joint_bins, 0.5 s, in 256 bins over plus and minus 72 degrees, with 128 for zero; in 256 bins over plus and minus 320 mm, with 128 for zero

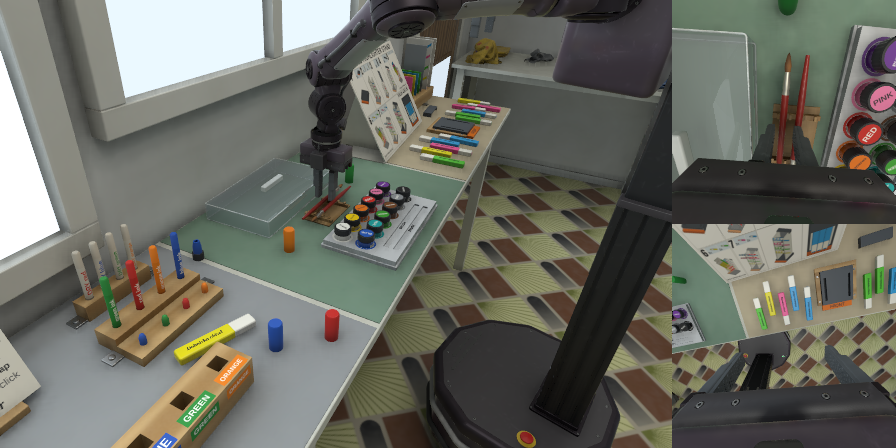R joints 140 42 -121 121 -77 33 156, 407 -179 357, 0 0 -100, 11 -99 0, 110. L joints 84 52 -117 81 -59 2 -137, 490 351 36, -1 0 -100, -98 -22 1, 24. Torso joints 800. Base. Camera -118 1073 529, 53 -67 -52, -77 -64 4

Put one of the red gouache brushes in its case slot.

128 128 128 128 128 128 128 255 133 132 130 133 123 128 129 56 128 128 128 128
